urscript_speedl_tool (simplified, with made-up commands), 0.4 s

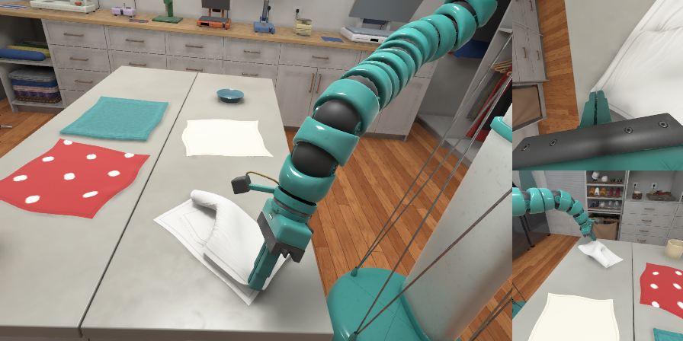R 40 408 310, -32 88 -36, -14 33 93, 2. Camera 1317, 5 54 84, 100 -10 0

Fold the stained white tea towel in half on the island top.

speedl(in_tool([-0.001, 0.000, 0.002, 0.00, 0.00, 0.00]), a=5)
rq_move(255)
